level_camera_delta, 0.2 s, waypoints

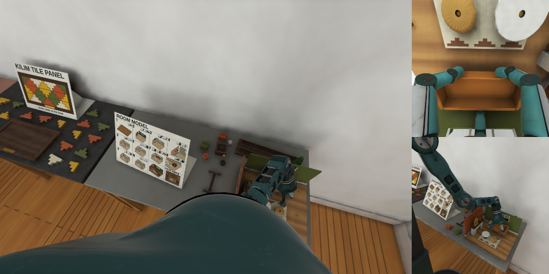R 346 861 273, 4 99 14, -70 -7 71, 78, tips 0 -45 152, 36 21 151, -49 28 152. Base. Camera 922, 0 83 55, 100 0 0

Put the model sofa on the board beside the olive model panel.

R500500499500500500485t500506499i487493497m528484495 B500500500
